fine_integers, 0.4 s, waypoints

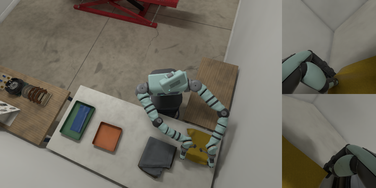R 656 74 37, 12 -6 -99, 90 -42 13, 0, tips 12 52 97, 16 31 100, 4 32 102. L 734 289 39, 25 1 -97, -97 -3 -25, 0, tips 13 -26 103, 17 -35 103, 4 -35 103. Base. Camera 631 -132 1580, -36 -7 -93, 5 99 -10
65578,7370,3743,25538,16256,1076,0,1155,5188,9741,1648,3066,10041,416,3179,10166,73360,28888,3866,-21166,20603,-2575,0,1264,-2576,10333,1745,-3541,10292,376,-3499,10347,0,0,0

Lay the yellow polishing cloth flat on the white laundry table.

66171,7085,3464,25535,16130,1093,0,1660,6622,8762,1460,1968,9320,471,2696,9828,73653,28755,3740,-21150,20576,-2590,0,1673,-5571,8924,1390,-1765,9115,501,-2627,9812,4,1,-3
